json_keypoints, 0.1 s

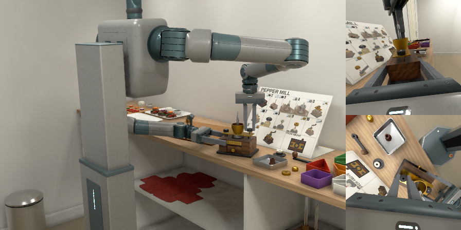R 533 -177 127, 0 0 -100, -69 72 0, 23. L 492 -79 58, 40 -91 -8, -92 -40 0, 100. Base. Camera -842 -1400 607, 59 78 -22, 79 -61 -3
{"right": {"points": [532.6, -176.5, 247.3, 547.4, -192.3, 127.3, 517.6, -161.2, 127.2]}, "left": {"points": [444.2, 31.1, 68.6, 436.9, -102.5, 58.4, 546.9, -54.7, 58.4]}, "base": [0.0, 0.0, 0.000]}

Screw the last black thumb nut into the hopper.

{"right": {"points": [532.7, -176.2, 243.4, 543.2, -187.4, 123.4, 522.1, -165.4, 123.4]}, "left": {"points": [444.4, 30.3, 68.9, 442.8, -101.2, 58.5, 543.0, -56.6, 58.4]}, "base": [-0.1, 0.0, 0.000]}
